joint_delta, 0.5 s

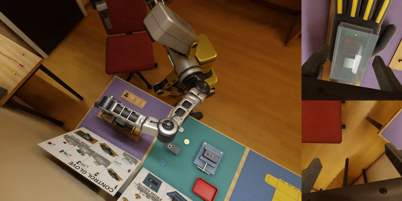R joints -16 143 45 78 -41 112 -153, 372 -281 1130, 0 0 -100, 0 100 0, 110. L joints 115 35 -107 85 -70 89 -3, 493 177 883, 0 0 -100, -78 -63 0, 76. Torso joints 231. Base. Camera 336 496 1778, -5 -36 -93, -94 32 -8

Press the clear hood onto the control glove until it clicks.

L566461546413548608476500 B500500500
